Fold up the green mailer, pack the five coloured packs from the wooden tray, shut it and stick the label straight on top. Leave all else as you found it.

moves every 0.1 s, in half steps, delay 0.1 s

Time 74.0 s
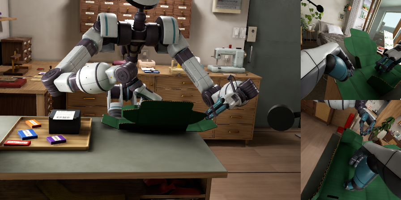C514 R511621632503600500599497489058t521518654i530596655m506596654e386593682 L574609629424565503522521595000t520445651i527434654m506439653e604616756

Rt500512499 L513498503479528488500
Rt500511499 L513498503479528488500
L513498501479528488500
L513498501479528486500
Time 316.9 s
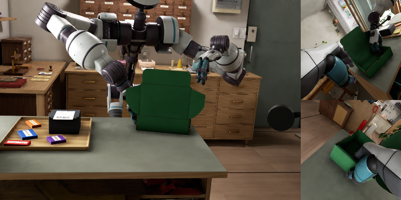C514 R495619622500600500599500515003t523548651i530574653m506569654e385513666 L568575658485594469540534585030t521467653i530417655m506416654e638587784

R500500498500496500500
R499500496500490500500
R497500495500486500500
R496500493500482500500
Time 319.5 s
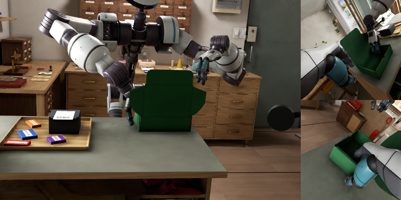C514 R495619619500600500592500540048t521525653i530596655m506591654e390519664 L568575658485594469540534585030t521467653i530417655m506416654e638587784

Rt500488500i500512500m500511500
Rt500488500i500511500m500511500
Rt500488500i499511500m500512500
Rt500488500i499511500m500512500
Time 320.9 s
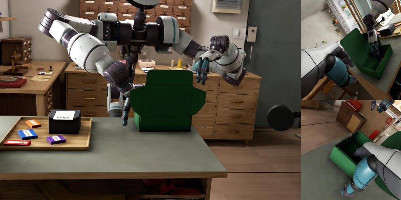C514 R495617619500600500592500540100t521498653i530618655m506618654e389518664 L568576658485594469540534585030t521467653i530417655m506416654e638587784

R498426509500506500500
R489416515500514498500
R474410522500524498500
R446420524501530494500
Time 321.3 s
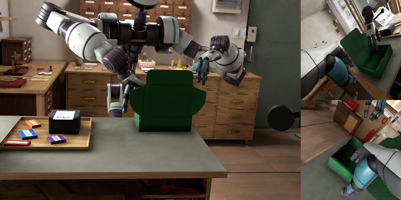C514 R493601622500600499595500531100t521498653i530618655m506618654e382508669 L569576658485594469540534585030t521467653i530417655m506416654e638587784

R414440520501532485500e384478570
R389464516502532479500e365508584
R380472513502532479500
R380476512500532480500
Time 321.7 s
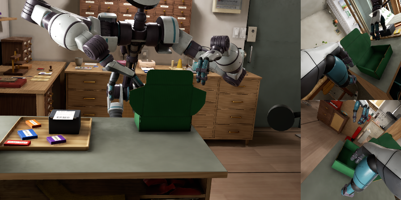C514 R473591626512599498599488508100t521498653i530618655m506618654e356507686 L568575658485594469540535585030t521467653i530417655m506416654e638587784

R382476513500532480500
R383478517500532480500
R385474517500532480500e393582623
R389476516500530482500e408586622
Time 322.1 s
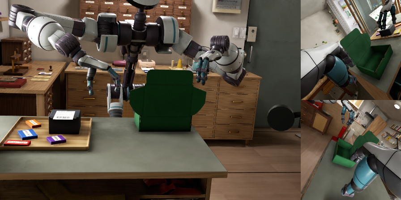C514 R450585628526596493595474485100t521498653i530618655m506618654e332520710 L569575659485594469540535585030t521467653i530417655m506416654e638587784

R394478512501528484500
R414482510501522485500
R438490507502516489500
R464496504501510494500
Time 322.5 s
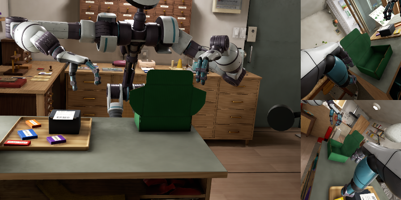C514 R432581631534593488588464470100t521498653i530618655m506618654e320531730 L568575659485594469540534585030t521467653i530417655m506416654e638587784

hold
R498500498
hold
hold
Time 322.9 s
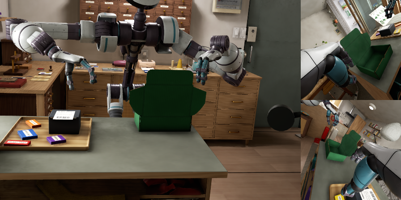C514 R430581630535593487587463468100t521498653i530618655m506618654e319533732 L569576658485594469540534585030t521467653i530417655m506416654e638587784

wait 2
R502500498
R503496493497500497500
R503488487495502495500
R506482478492502491500
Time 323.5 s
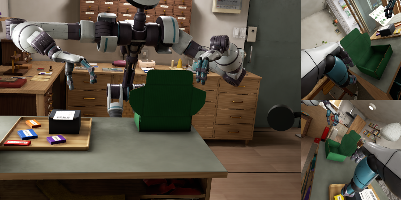C514 R430580630536592486587461469100t521498653i530618655m506618654e320532732 L569575658485594469540534585030t521467653i530417655m506416654e638587784

R508474470490504490500
R508470461485506489500
R508464451483508487500
R506460443481510486500
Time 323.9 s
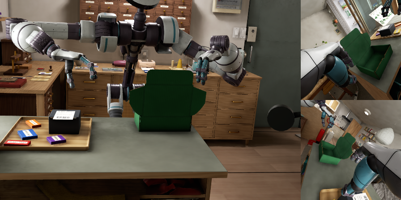C514 R432575623542588477583453469100t521498653i530618655m506618654e320531730 L568575658485594469540534585030t521467653i530417655m506416654e638587784

R502456434478512484500
R497450427478516482500
R489448421476520485500
R483448414475524487500
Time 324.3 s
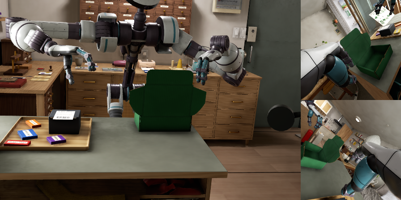C514 R432565608548579461574440470100t521498653i530618655m506618654e322530726 L568575658485594469540534585030t521467653i530417655m506416654e638587784

R476450407475530489500
R464454401478534491500
R454462399480538492500
R443470398483540497500
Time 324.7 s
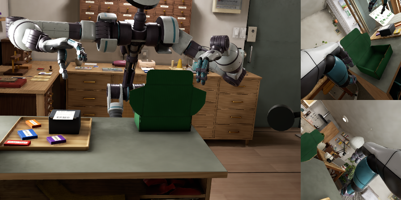C514 R426554587543567440562430466100t521498653i530618655m506618654e324530721 L569575659485594469540534585030t521467653i530417655m506416654e638587784

R434482402488544501500
R429490407493544506500e515490474
R421508417500546510500e515504474 Le500500500
R416524422507546515500e516508472
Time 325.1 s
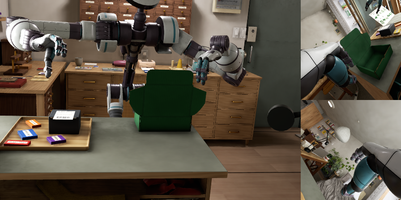C514 R412551568524563426552428455100t521498653i530618655m506618654e327529715 L568576658485594469540534585030t521467653i530417655m506416654e638587784

R412544433516546517500e517516474
R419556448520540518500e517516474
R427566467529534518500e517512474
R435572481535526519500e518512471
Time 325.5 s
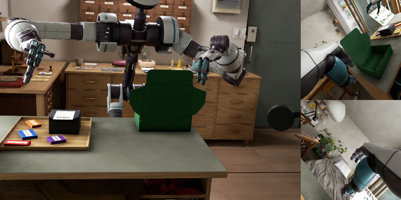C514 R394561555495573432543440433100t521498653i530618655m506618654e331531710 L568575658485594469540534585030t521467653i530417655m506416654e638587784

R448578497539520518500e516514478
R459576509540514514500e514514481
R469570517541508510500e516512478
R476564523540502506500e514514481
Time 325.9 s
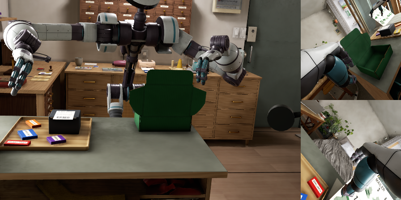C514 R383577556480587455538465414100t521498653i530618655m506618654e334534705 L569575658485594469540534585030t521467653i530417655m506416654e638587784

R485550526537496500500e511510485
R492542528534494497500e511514485
R498532527531492493500e511514485
R501522524527490490500e508510490
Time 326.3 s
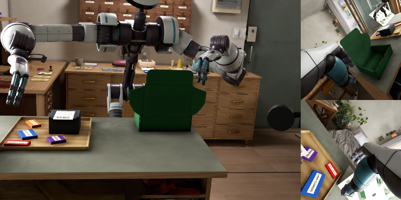C514 R380588562480596478541488410100t521498653i530618655m506618654e336537702 L568575658485594469540534585030t521467653i530417655m506416654e638587784

R505516522522490489500e507508492
R506510519520490488500e508510490
R508506519517490486500
R507502515514490487500
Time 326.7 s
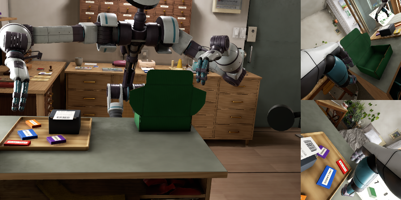C514 R382591567489599492547498412100t521498653i530618655m506618654e338539701 L568575658485594469540534585030t521467653i530417655m506416654e638587784

R507500513510492490500
R506498511508492490500
R504498509507494492500
R501498506505496493500
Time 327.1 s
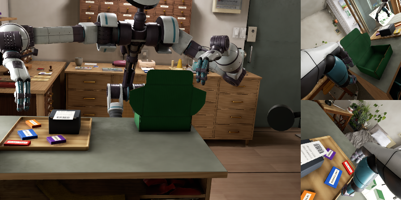C514 R383591570497600498553500415100t521498653i530618655m506618654e338539700 L569576658485594469540534585030t521467653i530417655m506416654e638587784

hold
R500500502
hold
hold
R504518501m500501500
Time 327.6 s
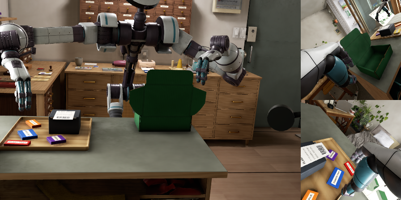C514 R384591571500600500554500416100t521498653i530618655m506618654e338539700 L568575658485594469540534585030t521467653i530417655m506416654e638587784

R511540502
R515564503
R517576503500498500500
R517584503
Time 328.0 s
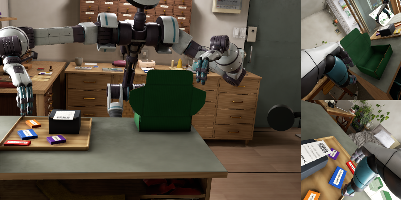C514 R386600571499600500554500416100t521498653i530618655m506619654e338543700 L568575658485594469540534585030t521467653i530417655m506416654e638587784

R517580503
R511572502
R504562501
R500548500
